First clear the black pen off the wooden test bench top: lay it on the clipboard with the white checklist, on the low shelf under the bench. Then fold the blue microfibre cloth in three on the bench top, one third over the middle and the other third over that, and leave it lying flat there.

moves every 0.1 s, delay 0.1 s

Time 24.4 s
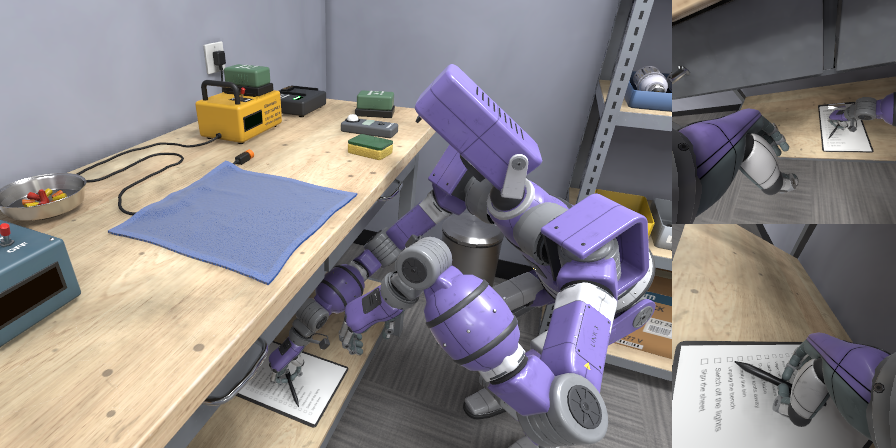C529 R468755473508600504409509459002t518534607i519556607m506545564r490542557e537677529 L519650408517596523598482503037t515479624i521427625m504427625r488426622e585641360

R500505499e499499499
Rt500505498i500496498
hold
hold
R500502500
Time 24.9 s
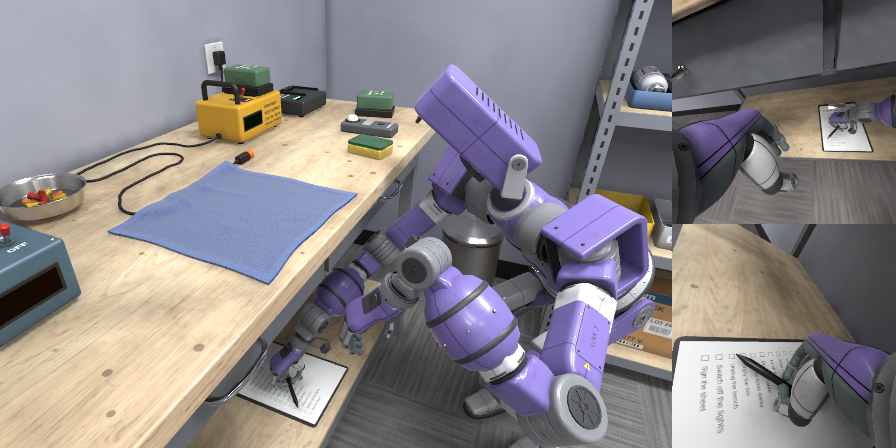C529 R468758473507600503409508459002t518534607i519556607m506545564r490542557e536677528 L519650408517596523598482503037t515479624i521427625m504427625r488426622e584641360

R500504500
R500506500e497498498
R500506501e496496499
R499505501e497497498
R501499500e502502500
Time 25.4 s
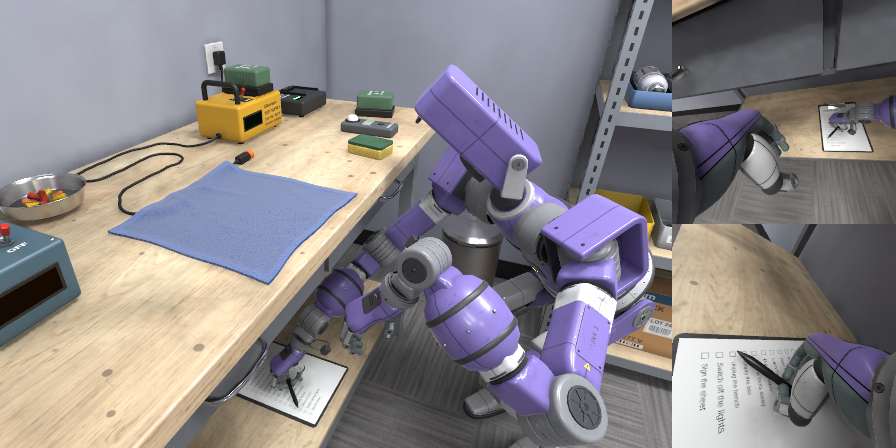C529 R468760473507600503409508459002t518534607i519556607m506545564r490542557e535676527 L519650408517596523598482503037t515479624i521427625m504427625r488426622e584641360

R501498500
hold
hold
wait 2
Rt500502499i500498499
R499500500t500501500i500499500
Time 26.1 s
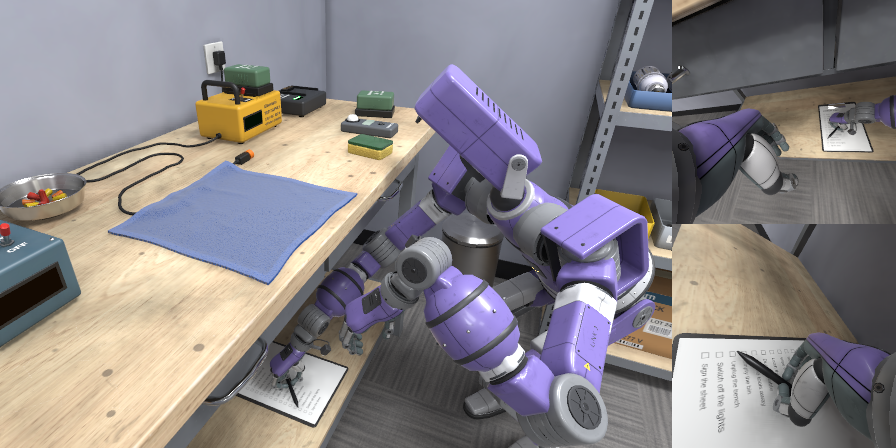C529 R468759473507600503409508459001t518534607i519556608m506545564r490542557e536677528 L519650408517596523598482503037t515479624i521427625m504427625r488426622e584641360

Rt500499500i500501500
Rt500498500i500502500
Rt500497500i500503499
Rt500497500i499504500
Rt500495500i499507500m500499505r500499504
